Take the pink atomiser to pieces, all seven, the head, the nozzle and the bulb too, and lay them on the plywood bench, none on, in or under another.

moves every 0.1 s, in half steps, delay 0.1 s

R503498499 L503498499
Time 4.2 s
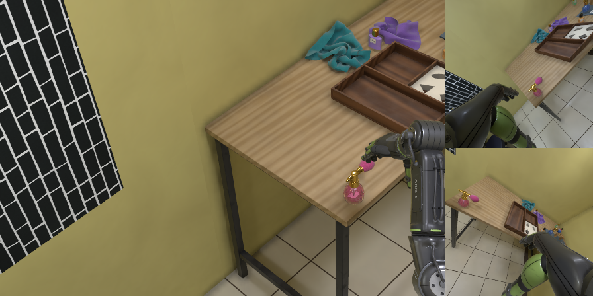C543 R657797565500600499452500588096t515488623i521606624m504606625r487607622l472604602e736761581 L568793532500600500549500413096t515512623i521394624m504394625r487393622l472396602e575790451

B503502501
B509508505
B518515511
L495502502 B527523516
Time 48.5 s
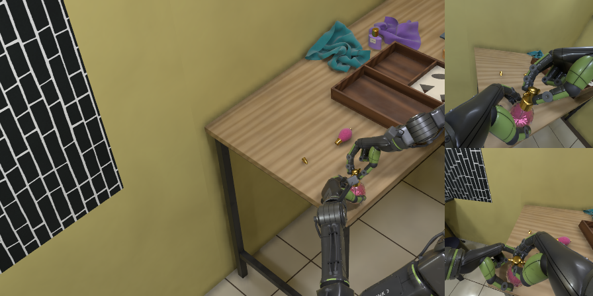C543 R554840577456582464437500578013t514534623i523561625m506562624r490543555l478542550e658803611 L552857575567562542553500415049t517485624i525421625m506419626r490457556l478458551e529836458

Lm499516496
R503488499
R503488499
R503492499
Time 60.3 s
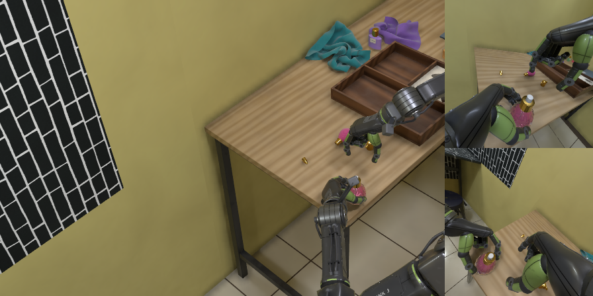C543 R558836588494599490411500546038t515511625i515583626m506544574r490540566l479539559e655784612 L552858575567562542553500415049t516486624i524422625m506420625r490457556l478458551e529836458

R483504457510488495500t500501500i500498500m500500501
R483504461508490495500i500498500
R487502467508492497500t500503500i500495500
R490500475507494498500t500504500
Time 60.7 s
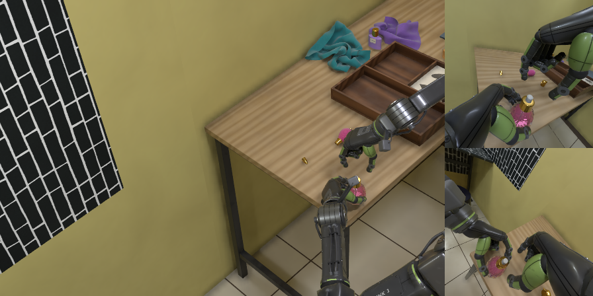C543 R554837580499600497408501539032t515514625i515578626m506544574r490541566l479539560e646782610 L552858575567562542553500415049t516486624i524422625m506420625r490457556l478458551e529836458

R494500483504494500500t500505500
R498500489503496499500i500496499
R500500494t500502500i500499500
hold
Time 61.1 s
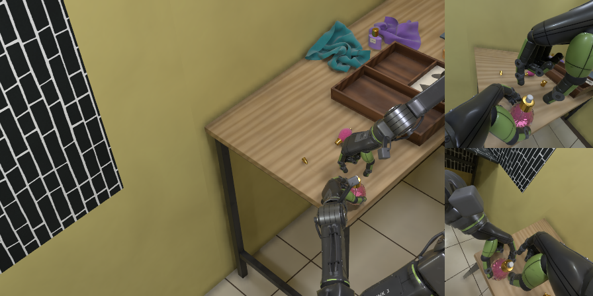C543 R553838576500600500407500536024t515519625i515573625m506543574r490541566l479539560e641782608 L552858575567562542553500415049t516486624i524422625m506420625r490457556l478458551e529836458

R503498499 Lt501472493m500515496
hold
hold
hold
hold
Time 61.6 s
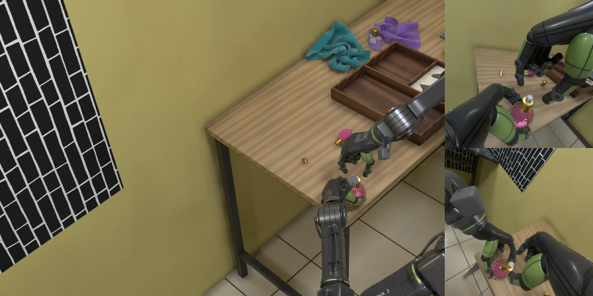C543 R552838576500600500407500536024t515520625i515574626m506544574r490541566l479539560e641782608 L552858575567562542553500415049t515486624i524422625m506420625r490457556l478458551e529836458

R504498501
hold
hold
R503502499
R503506499t500501500
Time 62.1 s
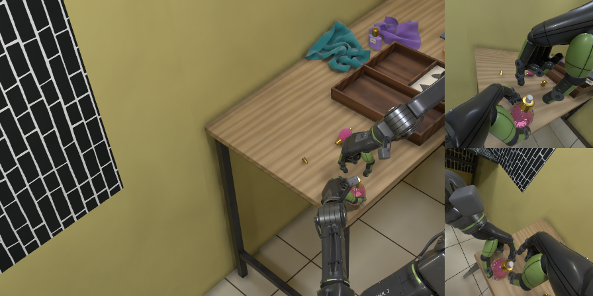C543 R553838576500600500407500536024t515520625i515574626m506543574r490541566l479539560e641782608 L552858575567562542553500415049t515486624i524422625m506420625r490457556l478458551e529836458

R503512499
R503516497i500499500
R501518496
R501518496t500501500i500498500
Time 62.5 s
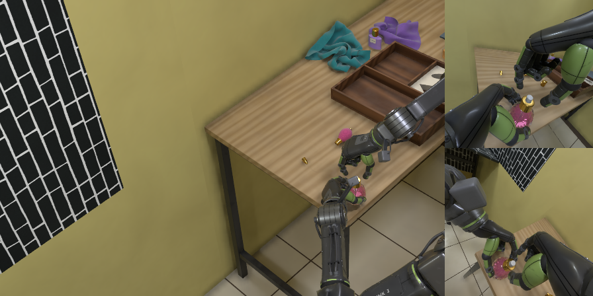C543 R553841576500600500407500536023t515520625i515574626m506543574r490541566l479539560e641783608 L552858575567562542553500415049t515486624i524423625m506420625r490457556l478458551e529836458

R503520497
R503518497
R503514499
R502508501
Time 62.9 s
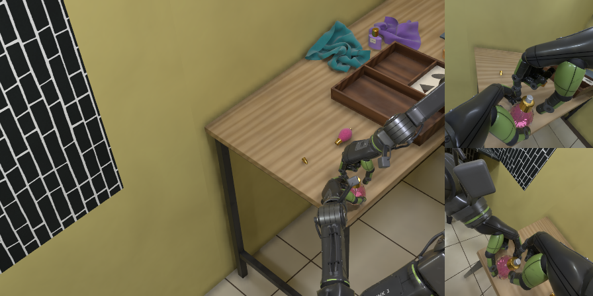C543 R553845576500600500407501536022t515521625i516572626m506543574r490541566l479539560e641786608 L552858575567562542553500415049t515486624i524423625m506420625r490457556l478458551e529836458

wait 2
R503498499
hold
Rt500506500i500493500
hold
